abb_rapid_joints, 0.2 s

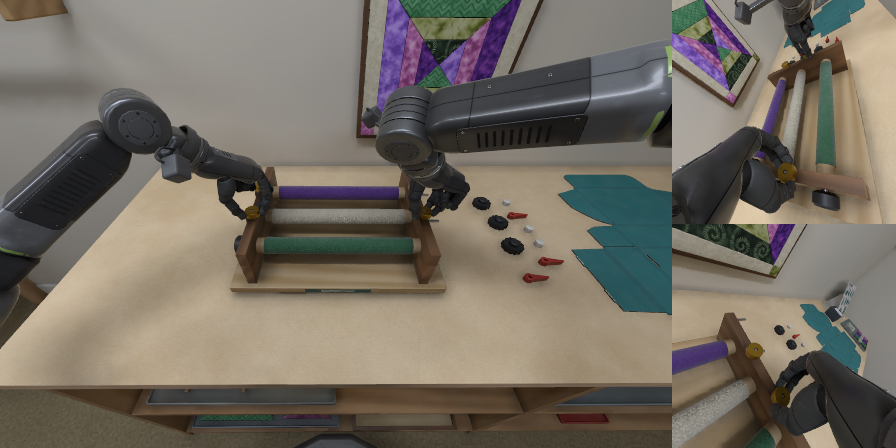R joints 134 23 -123 100 91 -92 128, 525 -172 130, 0 0 -100, 47 -88 0, 20, tips 16 30 124, 23 65 125, 6 65 125, -9 40 58, -21 40 53. L joints 82 46 -53 100 86 -81 -6, 526 167 129, -1 1 -100, -57 82 1, 20, tips 13 -29 123, 24 -64 125, 6 -65 125, -10 -40 58, -21 -40 53. Torso joints 196. Base. Head 0 36. Camera 153 2 462, 71 0 -70, 0 -100 0
T_ROB_R: MoveAbsJ [133.7,22.9,-122.7,99.6,90.7,-92.5,128.3], vmax, fine, tool0;
T_ROB_R: g_MoveTo 20.3;
T_ROB_R: Set_thumb [16.0,29.6,123.9];
T_ROB_R: Set_index [23.2,64.5,125.0];
T_ROB_R: Set_middle [5.8,65.2,124.5];
T_ROB_R: Set_ring [-9.4,40.5,57.7];
T_ROB_R: Set_little [-21.0,40.4,52.6];
T_ROB_L: MoveAbsJ [81.9,46.1,-52.5,100.2,86.4,-80.5,-5.9], vmax, fine, tool0;
T_ROB_L: g_MoveTo 20.1;
T_ROB_L: Set_thumb [13.1,-29.3,123.5];
T_ROB_L: Set_index [24.1,-64.2,124.9];
T_ROB_L: Set_middle [5.9,-64.7,124.7];
T_ROB_L: Set_ring [-9.6,-40.0,58.5];
T_ROB_L: Set_little [-21.2,-40.3,53.1];
Set_torso [195.5];
Set_base [0.0,0.0,0.0];
Set_head [-0.1,36.3];

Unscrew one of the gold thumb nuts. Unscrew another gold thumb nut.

T_ROB_R: MoveAbsJ [135.1,32.7,-121.7,109.8,79.1,-80.0,106.6], vmax, fine, tool0;
T_ROB_R: g_MoveTo 5.7;
T_ROB_R: Set_thumb [18.1,54.8,114.5];
T_ROB_R: Set_index [21.4,51.6,120.9];
T_ROB_R: Set_middle [5.4,55.0,120.3];
T_ROB_R: Set_ring [-10.0,41.4,56.4];
T_ROB_R: Set_little [-20.9,40.8,51.7];
T_ROB_L: MoveAbsJ [83.7,46.6,-56.1,109.7,68.9,-83.6,29.9], vmax, fine, tool0;
T_ROB_L: g_MoveTo 5.5;
T_ROB_L: Set_thumb [17.9,-54.2,114.3];
T_ROB_L: Set_index [22.2,-51.7,120.7];
T_ROB_L: Set_middle [5.5,-52.9,120.1];
T_ROB_L: Set_ring [-9.6,-41.0,57.5];
T_ROB_L: Set_little [-21.0,-40.8,52.4];
